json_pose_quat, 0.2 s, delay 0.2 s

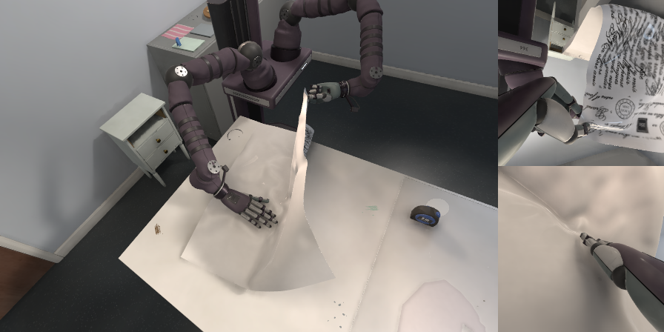R 348 -722 862, 22 2 -97, 97 9 22, 30, tips 61 118 84, 26 154 115, 5 171 116, -18 156 116, -36 124 108. L 382 -296 1118, -33 -83 45, 82 -2 57, 0, tips 12 -34 140, 16 -42 141, 7 -38 65, -9 -36 58, -23 -35 52. Camera 664 -994 1754, -40 42 -81, 83 54 -13
{"right": {"position": [0.348, -0.722, 0.862], "rotation": [0.078, 0.670, 0.733, 0.082], "gripper": 0.030, "thumb": [0.061, 0.118, 0.084], "index": [0.026, 0.154, 0.115], "middle": [0.005, 0.171, 0.116], "ring": [-0.018, 0.156, 0.116], "little": [-0.036, 0.124, 0.108]}, "left": {"position": [0.382, -0.296, 1.118], "rotation": [0.690, 0.507, 0.127, -0.501], "gripper": 0.000, "thumb": [0.012, -0.034, 0.140], "index": [0.016, -0.042, 0.141], "middle": [0.007, -0.038, 0.065], "ring": [-0.009, -0.036, 0.058], "little": [-0.023, -0.035, 0.052]}}

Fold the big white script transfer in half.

{"right": {"position": [0.357, -0.715, 0.860], "rotation": [0.075, 0.685, 0.721, 0.072], "gripper": 0.027, "index": [0.026, 0.153, 0.116], "middle": [0.004, 0.168, 0.119], "ring": [-0.017, 0.156, 0.116], "little": [-0.036, 0.125, 0.107]}, "left": {"thumb": [0.015, -0.044, 0.137], "index": [0.017, -0.033, 0.137], "little": [-0.023, -0.035, 0.053]}}
